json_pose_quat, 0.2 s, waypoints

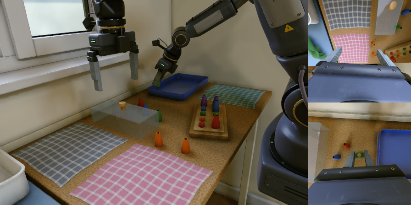R 673 -30 112, 48 15 -86, 29 -96 0, 28. L 486 323 236, 0 0 -100, 0 -100 0, 110. Base. Camera 24 669 397, 64 -67 -37, -73 -68 -4
{"right": {"position": [0.673, -0.030, 0.112], "rotation": [0.038, -0.954, -0.144, -0.260], "gripper": 0.028}, "left": {"position": [0.486, 0.323, 0.236], "rotation": [0.001, 1.000, 0.000, -0.001], "gripper": 0.110}, "base": [0.000, 0.000, 0.000]}

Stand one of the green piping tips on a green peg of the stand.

{"right": {"position": [0.625, -0.027, 0.114], "rotation": [0.046, -0.952, -0.164, -0.255], "gripper": 0.024}, "left": {"rotation": [0.000, 1.000, 0.000, 0.000]}}
